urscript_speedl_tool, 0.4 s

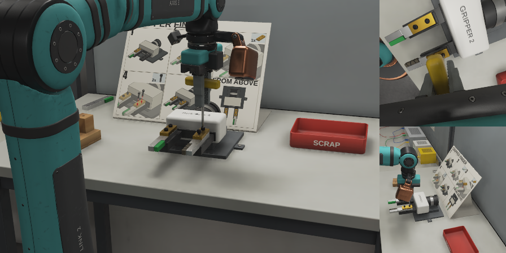R 22 387 1263, 0 100 0, 50 0 87, 17. Base. Camera 536, -1 34 94, 100 2 0

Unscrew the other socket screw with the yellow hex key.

speedl(in_tool([-0.001, 0.002, 0.000, 0.02, 0.01, -2.07]), a=5)
rq_move(255)
set_base([0.000, 0.000, 0.000])
